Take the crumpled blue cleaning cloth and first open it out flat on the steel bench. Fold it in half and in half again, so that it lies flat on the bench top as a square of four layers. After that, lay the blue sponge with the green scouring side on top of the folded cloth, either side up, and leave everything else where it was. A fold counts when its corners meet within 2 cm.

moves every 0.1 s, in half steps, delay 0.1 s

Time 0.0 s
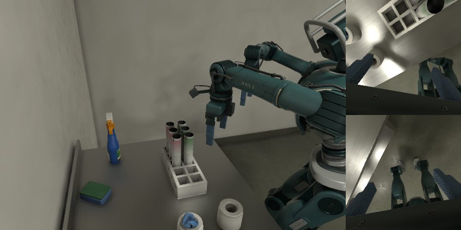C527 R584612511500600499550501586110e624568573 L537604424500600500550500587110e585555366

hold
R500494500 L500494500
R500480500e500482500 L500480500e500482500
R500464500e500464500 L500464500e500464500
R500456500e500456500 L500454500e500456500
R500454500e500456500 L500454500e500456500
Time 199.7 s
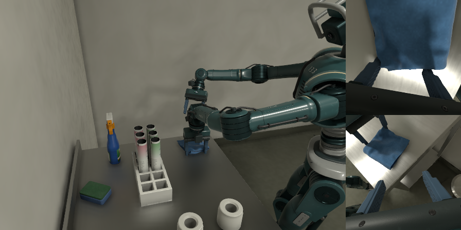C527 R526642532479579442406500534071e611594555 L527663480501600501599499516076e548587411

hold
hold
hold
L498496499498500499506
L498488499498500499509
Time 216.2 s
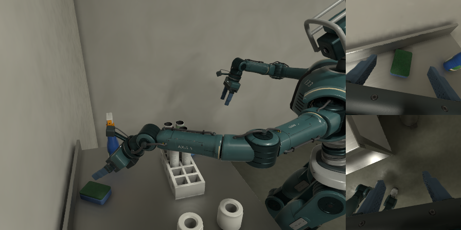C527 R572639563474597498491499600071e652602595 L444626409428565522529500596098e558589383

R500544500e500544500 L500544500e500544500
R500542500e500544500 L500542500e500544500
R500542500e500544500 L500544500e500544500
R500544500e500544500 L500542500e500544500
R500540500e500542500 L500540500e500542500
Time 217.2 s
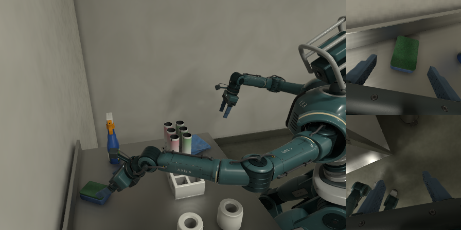C527 R572657563474597498491499600071e652622595 L444644410428565522529500596098e558609383

hold
hold
L489518506501502503500
L480534512
L475542514501502503500
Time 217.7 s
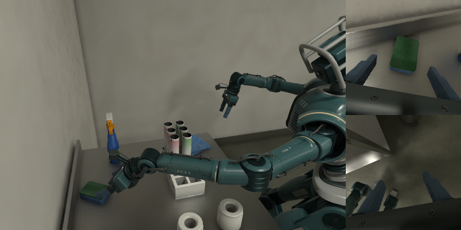C527 R572657563474597498491499600071e652622595 L443647410427565523530500595098e557610384

L473538513500502504500
L474534511
L477530508
L478526507
L481524505
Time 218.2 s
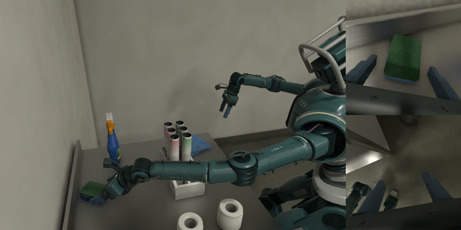C527 R572657563474597498491499600071e652622595 L436656413426563524531500595098e552615395

L488516504
hold
hold
L500498500500500500460
L500500500500500500460
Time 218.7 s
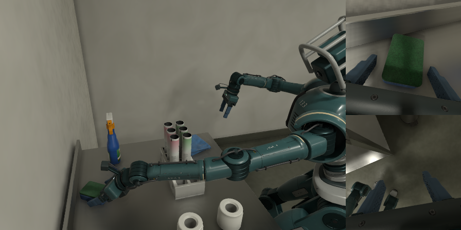C527 R572657563474597498491499600071e652622595 L434659414426563524531500595097e549618403

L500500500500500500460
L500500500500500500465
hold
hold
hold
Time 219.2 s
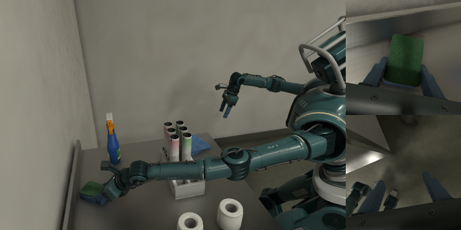C527 R572657563474597498491499600071e652622595 L434659414426563524531500595054e549618403

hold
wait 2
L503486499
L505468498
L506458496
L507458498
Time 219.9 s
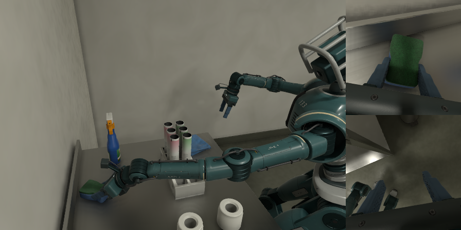C527 R572657563474597498491499600071e652622595 L434656414426563524531500595052e550616400

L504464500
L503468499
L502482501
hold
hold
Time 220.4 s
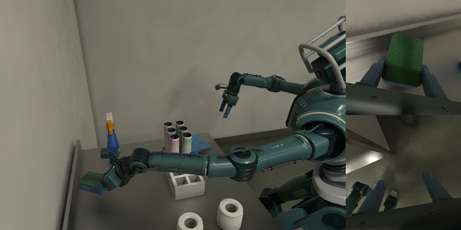C527 R572657563474597498491499600071e652622595 L436646414426563524531500595064e551612396

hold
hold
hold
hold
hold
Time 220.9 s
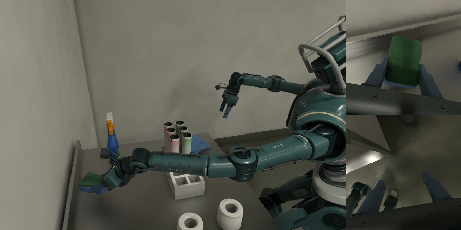C527 R572657563474597498491499600071e652622595 L435647414426563524531500595051e551612396

L516474508
L533448515
L546426520500502500500e531462443
R500500500 L554414527
L558408529501502498500
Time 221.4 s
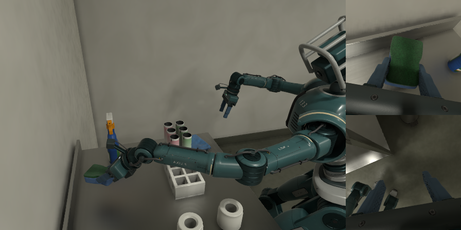C527 R572657563474597498491499600071e652622595 L442636416426563524531500595050e556607387

L558406529
L561408532502504501500
L563412537
L569424548501506498500
L575438561501508498500
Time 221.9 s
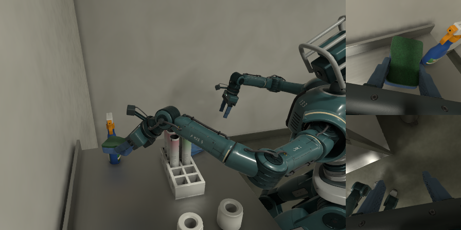C527 R572657563474597498491499600071e652622595 L459611425426562526533500594050e562601377

L580458570500512500500e511486489
L584474577500514500500e511490489
L583488584501516498500e503494497
L583498586501516498500e499494502
L583500586501516498500
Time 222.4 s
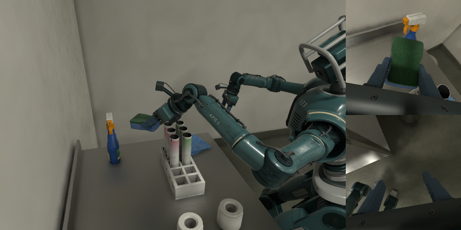C527 R572657563474597498491499600071e652622595 L481601444430563533543500590050e565598374

L585500586501516498500
L585500586501516498500
L583500586500514500500
L582500583500514500500e482480530
L583500584501516498500e483474534
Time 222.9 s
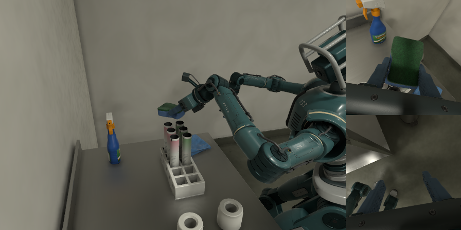C527 R572657563474597498491499600071e652622595 L504601467435563543555500584050e562596378

L583508584501516498500e479482539
L578520580500516500500e477488543
L563544565500518500500
L545570550500518500500
L525586529501516498500
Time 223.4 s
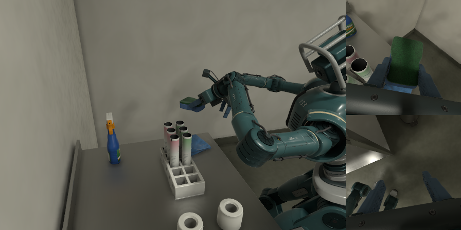C527 R572657563474597498491499600071e652622595 L525606489442563552567500575050e557592388

L509594514501514498500
L500596504500512500500
L499596504500512500500e504534484
L499586502500512500500e505526487
L500576500500510500500
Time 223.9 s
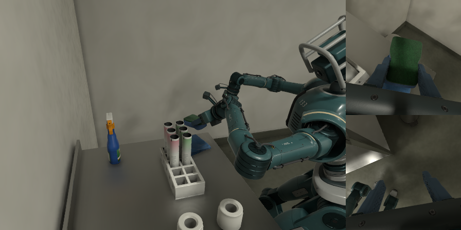C527 R572657563474597498491499600071e652622595 L528631494449563559576500565050e556602386

L500558500500506500500
L498542499
L498534499
L498534499
L500536500
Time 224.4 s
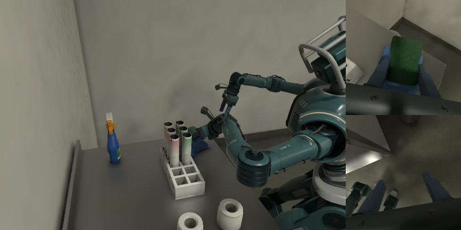C527 R572657563474597498491499600071e652622595 L527647494452563561579500562050e556608385

L500536500
L498534499
L498532499
L500520500
hold
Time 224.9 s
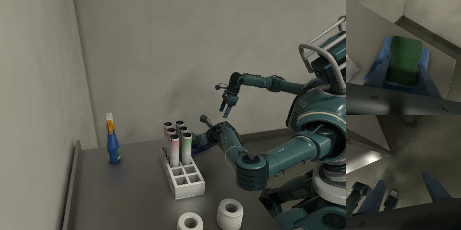C527 R572657563474597498491499600071e652622595 L527656494452563561579500562050e556612386

hold
L500500500500500500530
L501494498
L505474493
L509454488
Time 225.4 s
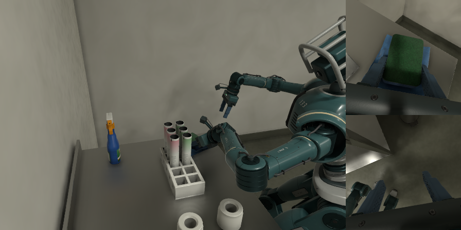C527 R572657563474597498491499600071e652622595 L527656493452563561579500562066e556612386

Re500498500 L511444487498500499500e508470486
L510442491495500496500
L506450496484500487500
L506456502470500478500
L508456507464500471500
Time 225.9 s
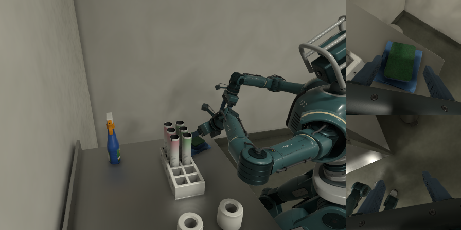C527 R572657563474597498491499600071e652622595 L530642491457571555579500562080e557604384

L510454508460498470500
L512454509460500470500
L512454509462500470500
L509460505467500474500
L507468505475500482500
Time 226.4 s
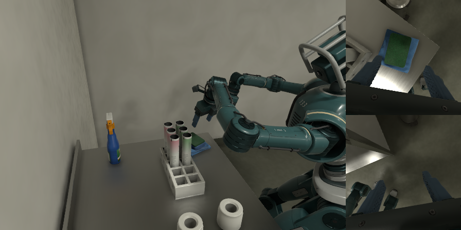C527 R572657563474597498491499600071e652622595 L533629493481595525579500562080e550591404

L505484504487500490500
hold
hold
L498500499500498500500
hold
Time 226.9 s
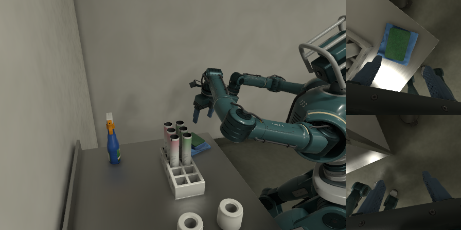C527 R572657563474597498491499600071e652622595 L534626494487598516579500561080e549588412

L500500500
hold
hold
hold
hold
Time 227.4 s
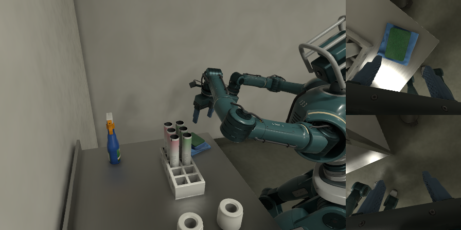C527 R572657563474597498491499600071e652622595 L534626494487598516578500562080e549588412

hold
hold
hold
hold
hold
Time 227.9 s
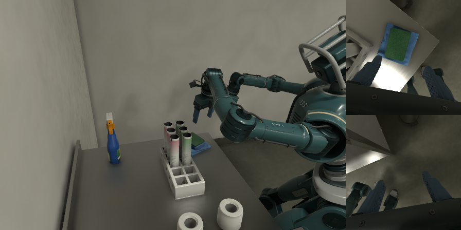C527 R572657563474597498491499600071e652622595 L534626494487598516578500562080e549588412

done
